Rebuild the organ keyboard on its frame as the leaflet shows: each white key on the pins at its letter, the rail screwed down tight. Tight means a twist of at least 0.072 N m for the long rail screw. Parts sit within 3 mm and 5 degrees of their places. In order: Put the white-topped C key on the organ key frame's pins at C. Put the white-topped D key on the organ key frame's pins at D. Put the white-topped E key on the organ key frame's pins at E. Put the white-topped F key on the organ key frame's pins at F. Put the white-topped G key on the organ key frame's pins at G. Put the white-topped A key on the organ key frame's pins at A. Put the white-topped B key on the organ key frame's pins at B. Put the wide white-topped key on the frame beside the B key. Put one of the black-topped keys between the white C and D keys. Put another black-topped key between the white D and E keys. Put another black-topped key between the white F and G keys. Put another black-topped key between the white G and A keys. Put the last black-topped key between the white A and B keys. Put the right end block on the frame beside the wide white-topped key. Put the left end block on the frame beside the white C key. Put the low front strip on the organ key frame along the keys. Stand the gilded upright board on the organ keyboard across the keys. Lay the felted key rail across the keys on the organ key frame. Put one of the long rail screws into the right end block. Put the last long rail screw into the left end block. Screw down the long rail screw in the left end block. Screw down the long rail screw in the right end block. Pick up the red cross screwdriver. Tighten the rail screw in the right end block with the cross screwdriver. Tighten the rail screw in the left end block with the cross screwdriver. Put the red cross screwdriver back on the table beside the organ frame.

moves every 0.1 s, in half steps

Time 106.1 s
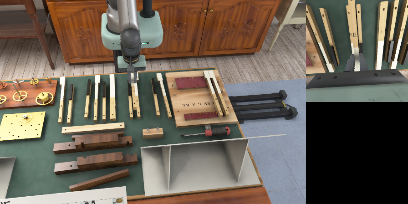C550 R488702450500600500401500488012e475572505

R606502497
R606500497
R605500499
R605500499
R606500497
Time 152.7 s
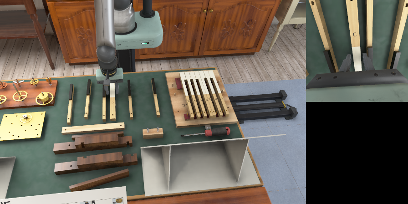C550 R461719449500600500401500488034e463581491

hold
hold
hold
R500498500
R500488500
R500474500
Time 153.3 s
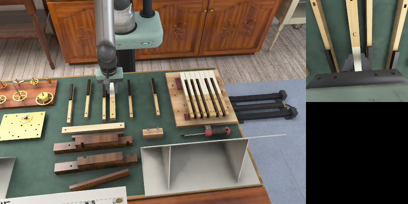C550 R461717449500600500401500488022e463580492

R502450501
R507432500
R524432500
R544446496
R568468496
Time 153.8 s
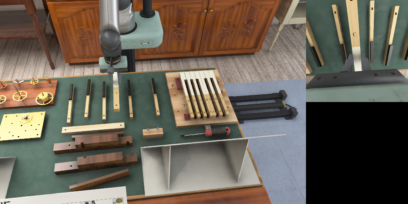C550 R468702448500600500401500489022e466572504

R588488495
R598498495
R600502496
R599502497
R600500496
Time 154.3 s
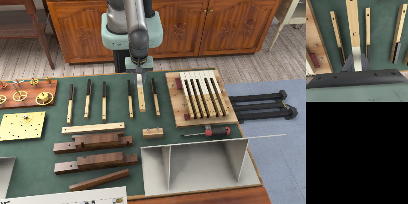C550 R495701448500600500401500488022e477573503

R600500496
R598502495
R598502495
R600500496
R600500496
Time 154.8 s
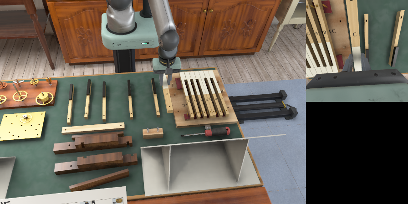C550 R523702447500600500401500488022e490578501

R594502497
R580506497
R563510497
R536516498
R513520499
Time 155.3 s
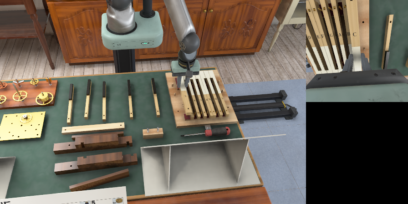C550 R540705446500600500401500488022e500583498

R503514499
hold
hold
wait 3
R500502500
R500506500
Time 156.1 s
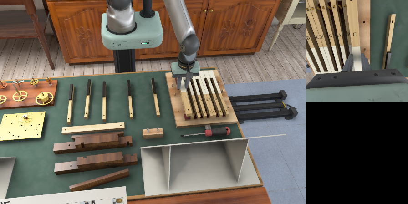C550 R540706446500600500401500488022e501584498

R499510502
R499510502
R500510500
R500510500
R500510500
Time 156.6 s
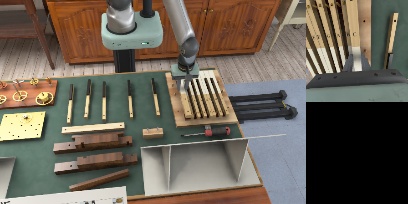C550 R540709447500600500401500488022e502586496

R500512500
R500512500
R500510500
hold
hold
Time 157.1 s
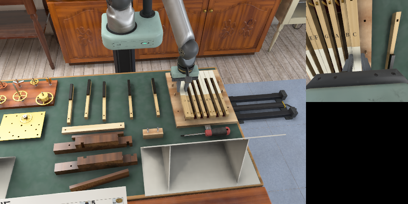C550 R540712447500600500401500488022e502587495

R500500500500500500515
R500500500500500500504
hold
hold
hold
R500494500
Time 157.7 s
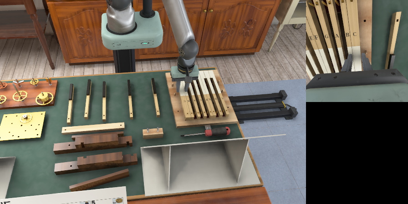C550 R540712447500600500401500488026e502587495

R500482500500500500497
R492468502
R479458503
R455466506
R430486510
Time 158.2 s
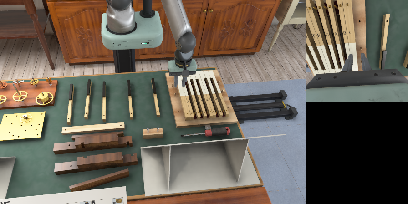C550 R535704447500600500401500488023e497581499

R412498512
R406502513
R416510513
R433520510
R457524507
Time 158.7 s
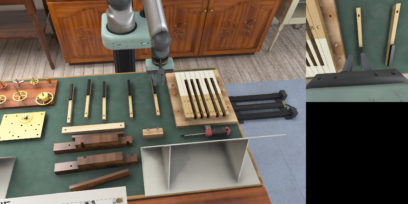C550 R512706450500600500401500488023e486577501

R481526504
R496520502
R500508500
hold
hold
R500502500
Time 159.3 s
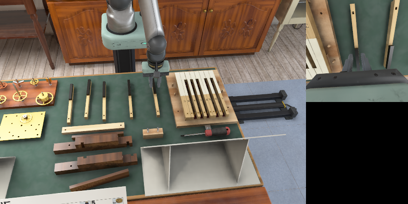C550 R510710451500600500401500488023e486578499

R500508500
R500516500
R500528500
R500534500
R502530501
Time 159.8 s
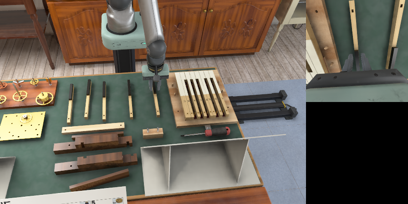C550 R510715450500600500401500488023e488581495

R502520501
R500510500
hold
hold
R500500500500500500477
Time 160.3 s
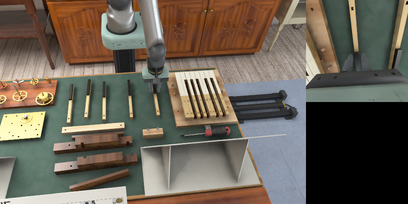C550 R510718451500600500401500488023e489583493

hold
hold
hold
R500498500
R500488500
R500474500
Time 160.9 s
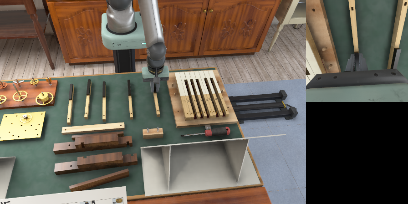C550 R510716451500600500401500488011e489582494

R502450501
R507430500
R526432498
R547446496
R572470494
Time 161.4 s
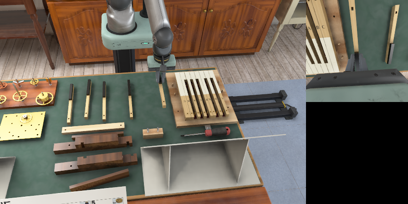C550 R517700450500600500401500488011e487575504

R591488494498500499500
R601500494
R601500494
R601502494
R601500494497500501500
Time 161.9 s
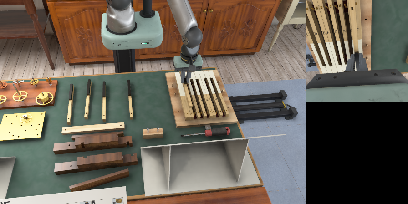C550 R545700449500600500401500488011e500581502

R601500494
R599500493
R599502493
R595502495
R581506495498500499500
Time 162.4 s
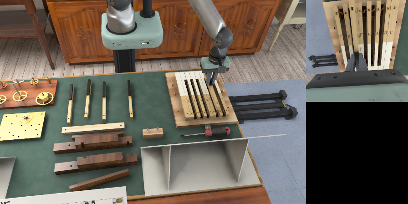C550 R572700448499600499401499488011e515591500

R561512496
R536518498
R514522500
R503514499
hold
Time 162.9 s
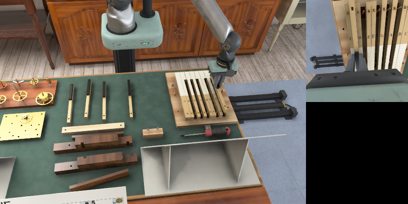C550 R579704448500600498401500489011e521598498

R500500500
hold
hold
R501504498
R501508498
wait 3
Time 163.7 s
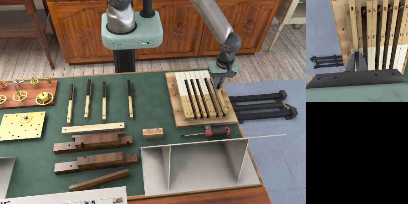C550 R579706447500600498401500489011e521598498

R500502500
R498508499
R498512499
R500510500
R500510500
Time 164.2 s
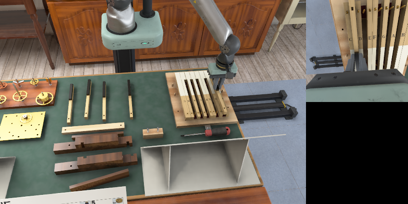C550 R579708447500600498401500489011e521599497

R500512500
R500512500503500499500
R500512500
R501510498
R500510500502500501500
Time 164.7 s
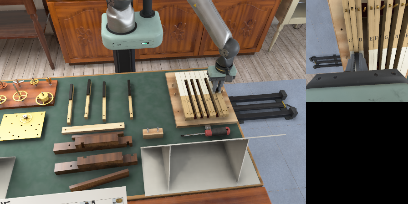C550 R579711447500600499401500489011e522601496

R500508500
hold
hold
R500502500500500500514
R500502500500500500504
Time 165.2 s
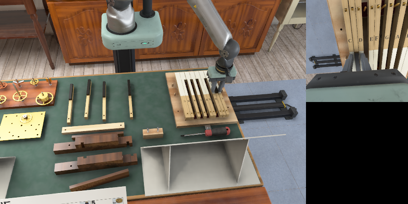C550 R579712447500600500401500489025e522602495

R500498500
R500486500
R496472499
R483460500
R466460501500500500508
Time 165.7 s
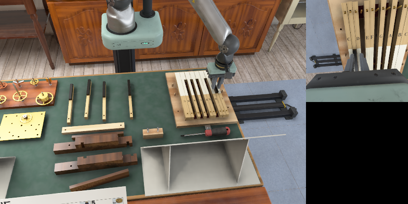C550 R577705447500600500401500489015e520598497

R438476501
R415492500
R405498500
R401500503
R400502502
